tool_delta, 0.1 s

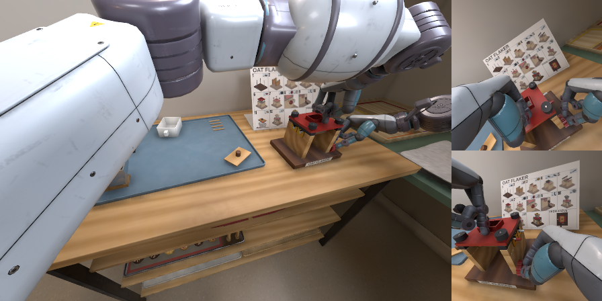R 431 342 477, -65 74 -16, -21 3 98, 0, tips 21 45 153, 25 68 154, 9 54 87. L 338 236 466, 1 100 1, 23 0 -97, 0, tips 30 -54 100, 26 -60 154, 8 -54 93. Camera 400, 0 62 78, 100 0 0

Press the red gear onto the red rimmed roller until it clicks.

R501498501496500505500t500498500i499505501m500501505 L500500501t500499500i499500500m501500500
